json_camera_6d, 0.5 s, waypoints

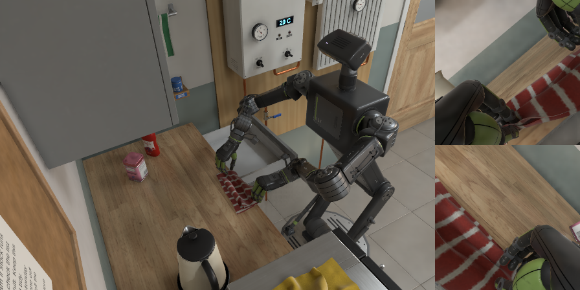R 50 111 1536, 9 78 62, -81 41 -41, 17, tips 15 32 124, 21 63 126, 4 64 125, -13 62 122, -28 65 110. L 162 212 1426, -43 78 46, 87 22 44, 0, tips 16 -40 125, 24 -52 126, 3 -53 126, -12 -47 122, -28 -49 110. Base. Camera 2002, -9 -78 -62
{"right": {"position": [0.050, 0.111, 1.536], "rotation": [0.579, 0.463, -0.671, -0.811, 0.415, -0.413], "gripper": 0.017, "thumb": [0.015, 0.032, 0.124], "index": [0.021, 0.063, 0.126], "middle": [0.004, 0.064, 0.125], "ring": [-0.013, 0.062, 0.122], "little": [-0.028, 0.065, 0.110]}, "left": {"position": [0.162, 0.212, 1.426], "rotation": [-0.244, -0.585, 0.774, 0.870, 0.220, 0.441], "gripper": 0.000, "thumb": [0.016, -0.040, 0.125], "index": [0.024, -0.052, 0.126], "middle": [0.003, -0.053, 0.126], "ring": [-0.012, -0.047, 0.122], "little": [-0.028, -0.049, 0.110]}, "base": [0.000, 0.000, 0.000]}

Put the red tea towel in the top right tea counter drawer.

{"right": {"position": [0.073, 0.099, 1.544], "rotation": [0.579, 0.464, -0.671, -0.811, 0.417, -0.411], "gripper": 0.045, "thumb": [0.015, 0.016, 0.125], "index": [0.021, 0.077, 0.126], "middle": [0.004, 0.077, 0.125], "ring": [-0.013, 0.078, 0.122], "little": [-0.027, 0.080, 0.109]}, "left": {"position": [0.162, 0.212, 1.426], "rotation": [-0.244, -0.585, 0.774, 0.870, 0.220, 0.441], "gripper": 0.000, "thumb": [0.018, -0.072, 0.110], "index": [0.020, -0.036, 0.119], "middle": [0.005, -0.044, 0.121], "ring": [-0.012, -0.048, 0.122], "little": [-0.028, -0.049, 0.110]}, "base": [0.000, 0.000, 0.000]}
